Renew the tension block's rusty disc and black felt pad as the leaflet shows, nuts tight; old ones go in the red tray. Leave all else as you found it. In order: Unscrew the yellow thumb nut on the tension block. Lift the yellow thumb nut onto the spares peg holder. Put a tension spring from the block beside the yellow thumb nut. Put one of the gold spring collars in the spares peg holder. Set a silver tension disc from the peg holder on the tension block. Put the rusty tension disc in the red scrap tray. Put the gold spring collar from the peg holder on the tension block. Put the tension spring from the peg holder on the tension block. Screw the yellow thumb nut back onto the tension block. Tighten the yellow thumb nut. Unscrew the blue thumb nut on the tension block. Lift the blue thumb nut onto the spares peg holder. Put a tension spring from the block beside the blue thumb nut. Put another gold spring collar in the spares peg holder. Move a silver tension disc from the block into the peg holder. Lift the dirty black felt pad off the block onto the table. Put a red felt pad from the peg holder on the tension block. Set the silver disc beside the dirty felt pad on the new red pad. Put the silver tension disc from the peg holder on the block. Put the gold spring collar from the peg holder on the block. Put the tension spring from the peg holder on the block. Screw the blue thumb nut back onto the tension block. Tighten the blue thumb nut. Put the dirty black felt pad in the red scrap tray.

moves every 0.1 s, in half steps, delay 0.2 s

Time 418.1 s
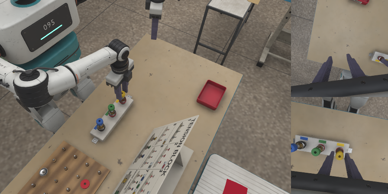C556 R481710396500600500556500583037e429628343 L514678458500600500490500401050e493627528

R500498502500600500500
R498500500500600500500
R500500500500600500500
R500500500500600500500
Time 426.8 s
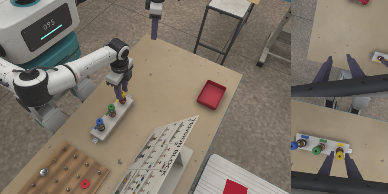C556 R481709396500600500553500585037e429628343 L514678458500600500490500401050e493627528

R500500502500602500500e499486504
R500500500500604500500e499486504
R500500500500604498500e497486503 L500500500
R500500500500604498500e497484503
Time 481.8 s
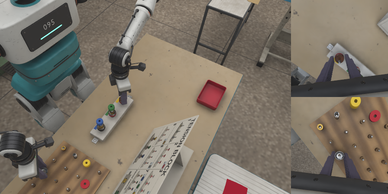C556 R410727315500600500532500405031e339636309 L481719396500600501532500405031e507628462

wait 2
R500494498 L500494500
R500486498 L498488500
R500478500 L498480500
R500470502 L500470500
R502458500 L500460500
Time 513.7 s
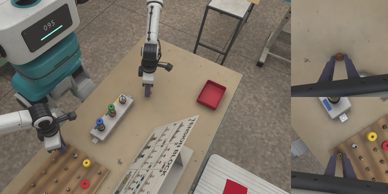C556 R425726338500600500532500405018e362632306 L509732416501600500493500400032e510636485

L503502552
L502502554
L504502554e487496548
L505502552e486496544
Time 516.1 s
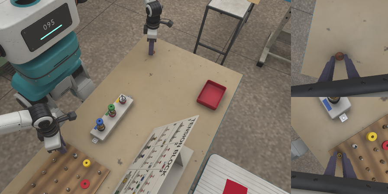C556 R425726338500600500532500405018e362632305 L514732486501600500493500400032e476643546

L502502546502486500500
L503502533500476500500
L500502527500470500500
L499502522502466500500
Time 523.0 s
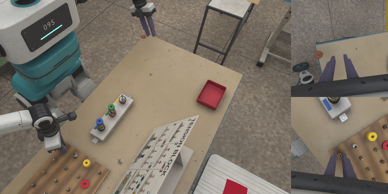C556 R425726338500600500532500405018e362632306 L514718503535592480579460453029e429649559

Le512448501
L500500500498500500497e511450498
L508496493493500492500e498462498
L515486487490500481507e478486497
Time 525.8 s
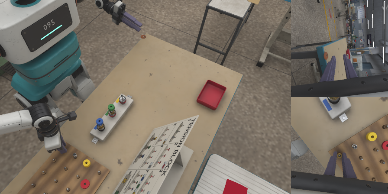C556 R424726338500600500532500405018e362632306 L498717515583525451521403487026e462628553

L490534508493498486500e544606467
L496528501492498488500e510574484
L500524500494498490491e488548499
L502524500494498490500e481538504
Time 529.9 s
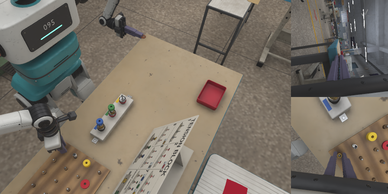C556 R425726338500600500532500405018e362632306 L502730515586500450500400500003e473662544

L500488498
L502484500500500500500
L504482499
L507482497502500502500
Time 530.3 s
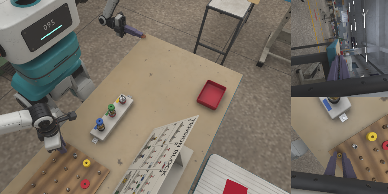C556 R425726338500600500532500405018e362632306 L502729514586501450501400500003e473660545

L509486496503500505500
L512490492503502505500
L514492491503502505500
L516492491505500507500
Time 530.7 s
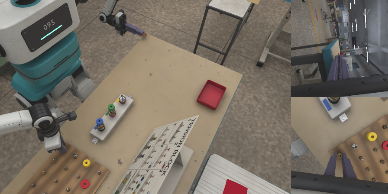C556 R425726338500600500532500405018e362632306 L503725514586503450503400499003e474655545

L514492491505500507500
L514492493503500507500
L514492493503500507500
L511494494503500505500
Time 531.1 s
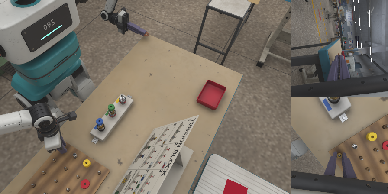C556 R425726338500600500532500405018e362632306 L506724512586509450507400496003e475648546

L507496495503502503500
L507496497502502502500
L505496497502500502500
L503498497
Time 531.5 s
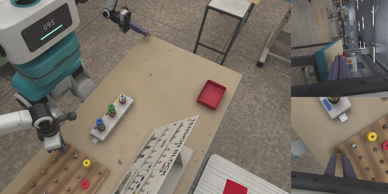C556 R425726338500600500532500405018e362632306 L509722511585513450511401493003e476643546

hold
hold
hold
hold
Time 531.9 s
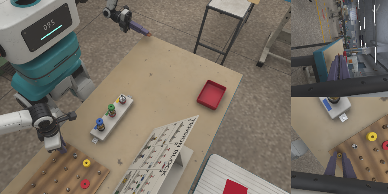C556 R425726338500600500532500405018e362632306 L510722510585514450512401492003e476641546

hold
hold
hold
Re502500500 Le507502495
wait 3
Re500500498 Le507502495
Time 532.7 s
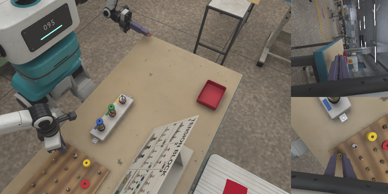C556 R425726338500600500532500405018e362632306 L509722510585515450512401492003e477641545

hold
hold
hold
Re500500498 Le508502493
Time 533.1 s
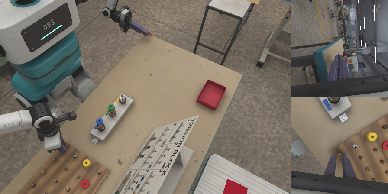C556 R425726338500600500532500405018e362632306 L509722510585515450512401492003e478642545

hold
hold
Re500500498 Le508502493
hold
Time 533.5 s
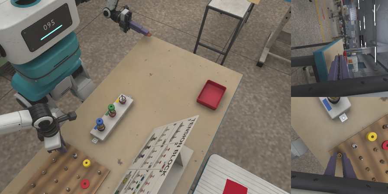C556 R425726338500600500532500405018e362632306 L509722510585515450512401492003e479642544

hold
hold
hold
hold
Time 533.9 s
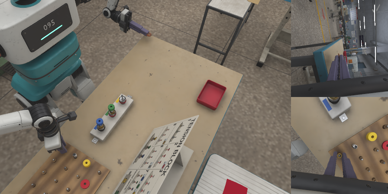C556 R425726338500600500532500405018e362632306 L510722510585514450512401493003e480642543

L500500498
L501500496
L504500493500502500500
L507500487500504500500
L508498483500506502500
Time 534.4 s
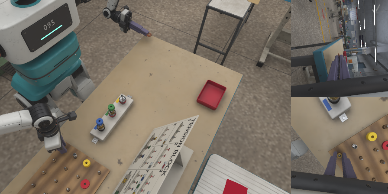C556 R425726338500600500532500405018e362632306 L510722509585514450512401492003e480642543

L508498481500506502500
L509498477500506500500
Re498500500 L509496475500508500500e500490500
L512494474500510500500e500486498
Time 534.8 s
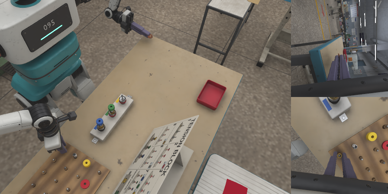C556 R425726338500600500532500405018e362632306 L511722506583515446513401492003e481641542

Re498500500 L512494474502510500500e502486498
L512494472502510500500e503484497
Re498498500 L512490472500510502500e503482497
L514490474500510502500e500478498
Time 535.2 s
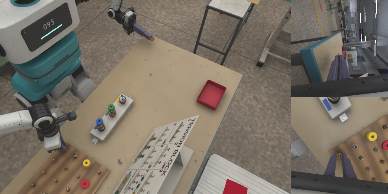C556 R425726338500600500532500405018e362632305 L514720500579515441512401491003e481639542

L514486474500510500500e498478500
L513484476502510500500e496476499
L513484478502508500500e494476501
L513482480500508500500e491476504
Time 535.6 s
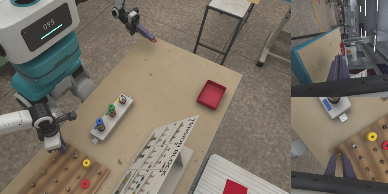C556 R425726338500600500532500405018e362632305 L517718494574516435512401490003e482634542

L510482484500508502500e489476506
L511482488502506502500e484476507
L510482490502506500500e482478508
L508482492e477480509
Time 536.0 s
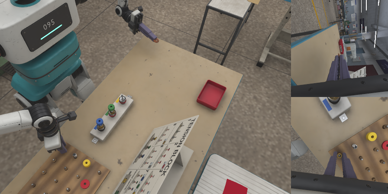C556 R425726338500600500532500405018e362632305 L519714490570517431512401488003e480629542

L507482495500502500500e475480513
L506482499e472482514
L504484501e468484515
L502488502502500502500e466486517
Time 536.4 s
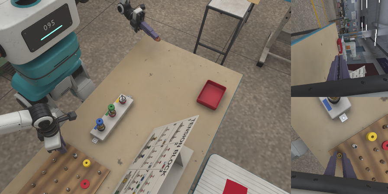C556 R425726338500600500532500405018e362632306 L521710488569517429512402487003e475624545

L502486502e464486517
L500490502500498500500e461494518
L498492502500496500500e459500518
L498492502502496500500e459500518
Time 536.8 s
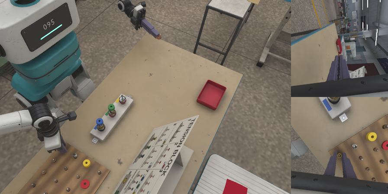C556 R425726338500600500532500405018e362632305 L522707489568519430513402486003e467621548

L496496499502496502500e459504518
L497500497e460508516
L495500495500498500500e458512515
L493500492502496500500e458514515
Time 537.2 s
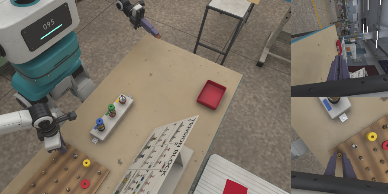C556 R425726338500600500532500405018e362632305 L521706489571520432514402486003e458621552

L494502490e460516514
L494504489500498502500e465518511
L494504489500498502500e465520509
L495502487e467520509
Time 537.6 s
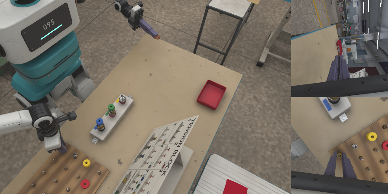C556 R425726338500600500532500405018e362632305 L520706487572520434515402486003e449625556

L495504485502498500500e472522508
L495504487e476520505
L495504487e479518504
L497502487e479518504
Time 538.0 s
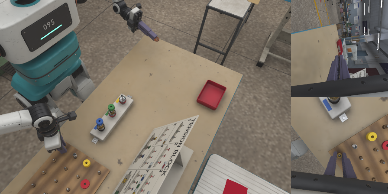C556 R425726338500600500532500405018e362632305 L519707484573521435516402486003e442629558

L496502489e483516502
L498502491e489510502
L497502493e494508501
L499500494e496506501
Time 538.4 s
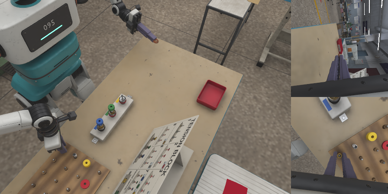C556 R425726338500600500532500405018e362632306 L518708481573521435516402486003e438633559

hold
L500500500
hold
hold
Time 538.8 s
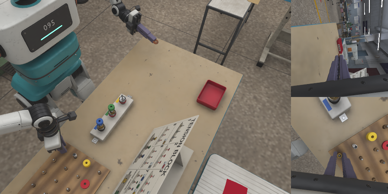C556 R425726338500600500532500405018e362632306 L518708480573521435516402486003e437635559

hold
Le481512502
Le456526503
Le445538500
Re496502499 Le441540497
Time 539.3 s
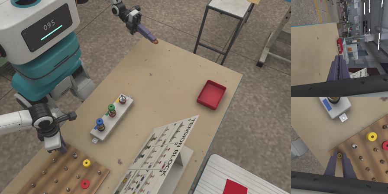C556 R425726338500600500532500405018e362632306 L518708480573521435516402486003e435636559

Le448536495
Le455536492
Le459534491
Le465530490
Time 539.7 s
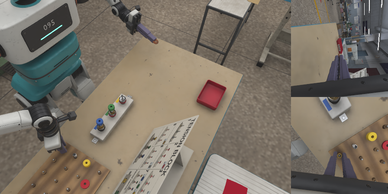C556 R425726338500600500532500405018e362632305 L518708480573521435516402486003e423644559

Le470528489
Le474526490
Le476526489
Le476524489
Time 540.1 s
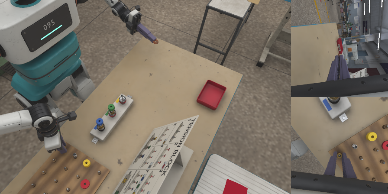C556 R425726338500600500532500405018e362632305 L518708480573521435516402486003e415651556

Le480522489
R500500500
R500494500 L503500497502500502500e497508497
R500488502 L506502491e504506499
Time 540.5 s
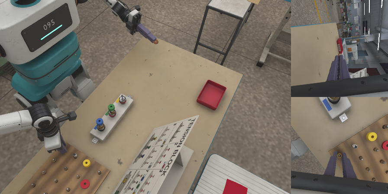C556 R425726338500600500532500405018e362632306 L518708480573521435516402486003e410657554

R500478502 L514500485503500503500e518504504
R500468500 L521502480505500505500
R498458498 L528502473507498508500
R498448500 L534500468508498510500
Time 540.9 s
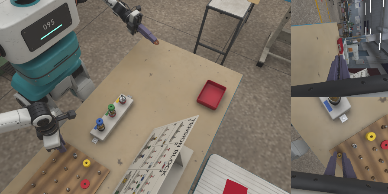C556 R424723339500600500532500405018e362631306 L519708478573523435517403484003e411658554

R502440502 L539500463510500512500
R507436508 L542502458512500513500
R522442523 L542502456512498513500
R535452538 L542502456512498513500
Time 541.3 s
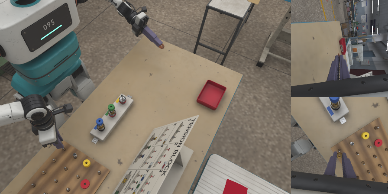C556 R424712339500600500532500405018e358628306 L526708472571532438524405479003e423658557

R543472548e569466511 L543500454512500513500e607476497
R547490557500500500500 L545498455512500513500e611466490
R551500558 L544500457511498515500e607468480
R551502556 L544500458512498513500e602466473
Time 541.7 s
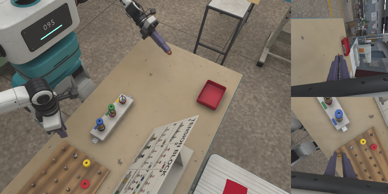C556 R431702346500600500532500405018e368621308 L536708461568545441534411471003e445656557

R552502554 L544502458512498513500e600460465
R552502554 L544502457510494510500e596458456
R552502554 L543502454508492510500
R553502555 L541502454507490508500
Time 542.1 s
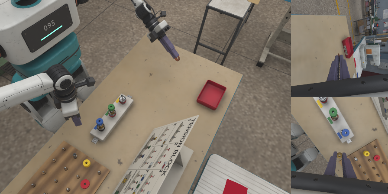C556 R442702358499600500532500405018e386618312 L546709452563556447543417463003e468648551

R553502555 L539504453507490508500
R554500553 L541504454507490508500
R554500551 L541504454506490510500
R556500551 L540504456506490510500e550506441
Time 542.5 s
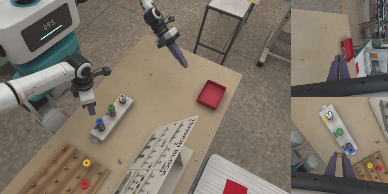C556 R454702371499600500532500405017e403617320 L555709441562563455551423462003e486640538

R555500549 L540504456506490510500
R551500548e547500547 L540506456504488509500
R545500545 L543500452505490507500
R540504540 L539502451507490508500
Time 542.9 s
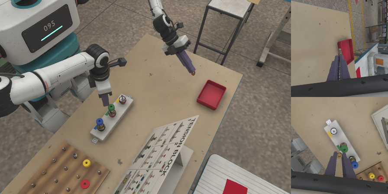C556 R467702382499600500532500405017e415619330 L564711431560570463560429463003e498639523

R537502535 L539506453505490507500
R534502532 L539510455503492507500
R525506526 L536518457501496504500
R518512518 L532524458502498502500
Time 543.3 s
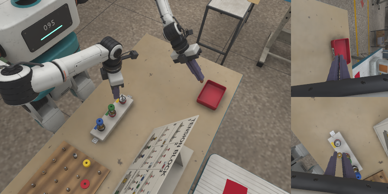C556 R476703391499600500532500405017e424619339 L573712420559575470567434465003e506636506

R512518511 L524530466500498500500
R505518505 L518530473
R502514502 L517528479
R500510502 L514524483
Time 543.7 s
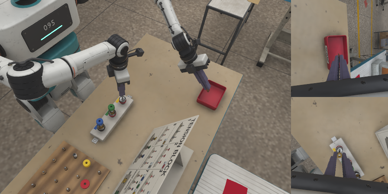C556 R481705395500600500532500405017e428622344 L580717411557577473570437466003e509639493

L511522488
L508520492
L505514495
L503508497
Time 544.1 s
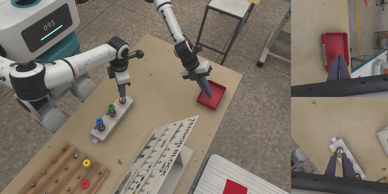C556 R481708395500600500532500405017e429623344 L583723407558577473570436467003e510642487

hold
hold
hold
R500502498 L502500502500500500514
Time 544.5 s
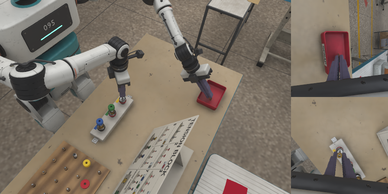C556 R481708395500600500532500405017e429623344 L583725406558577473569436467003e510644486

R500504498 L502500500500500500512e501492494
R500504498 L500500500e501494496
R500504500
R500506500 L497498503
R500506502 L495492503
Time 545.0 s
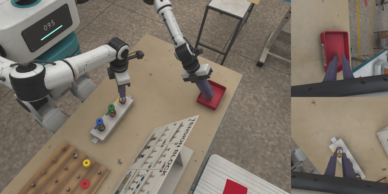C556 R481708395500600500532500405017e428623344 L584725406558577473569436467015e510643485

R500508500 L493482505
R500508500 L490476506502500502504
L486470507
R500504500 L482464508503502505508
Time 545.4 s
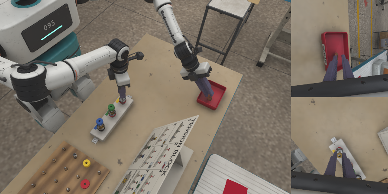C556 R481710395500600500532500405017e429624344 L582722407558577473570436467015e510642487

R500506500 L476462515506508510500
R500506500 L471462518509514516509
R500510500 L467472519510520519500e495472521
R500514500 L465480521512526521505
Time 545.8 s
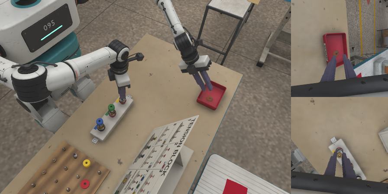C556 R481711395500600500532500405017e429625344 L578714410552581473571441462028e509638492

R500516500 L464484523514526521500
R500516500 L466484525516526520504
R500516500 L468482526517526518500
R500516500 L468482526517526518504
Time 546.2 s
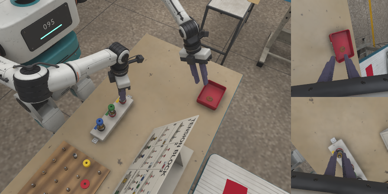C556 R481714395500600500532500405017e429626344 L570710415534590474570457444037e509633496

R500512500 L468482526517526518500
R500506500 L468482526519528516503
R500502500 L468484526517528514500
L464486525518528512500
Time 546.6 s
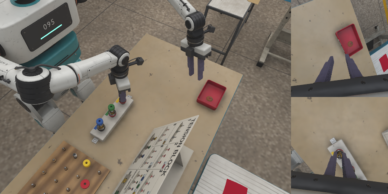C556 R481717395500600500532500405017e430627344 L563706421517597480561474426044e508631496

L461488526516530510500
L460488524514532509500e496484499
R500500500 L460490522513530507500
L463490519513526505500
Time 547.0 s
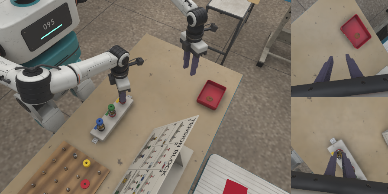C556 R481717395500600500532500405017e430628344 L555702427506599490544489411044e508629495

L469492518511522505500
L477496513509518504500
L484498509506512501500
L489498506504508501500
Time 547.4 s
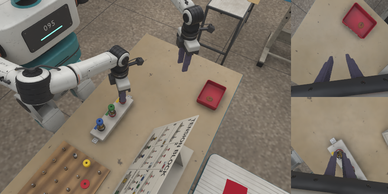C556 R481717395500600500532500405017e430628344 L547700431501600498526498403044e507627496

hold
hold
hold
R500500500500500500510
hold
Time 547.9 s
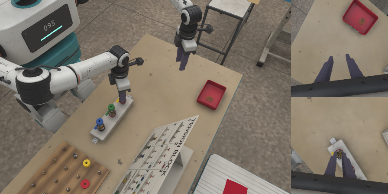C556 R481717395500600500532500405017e430628344 L545700432501600501521501402044e507626497

hold
hold
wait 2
R500496500
R500490500
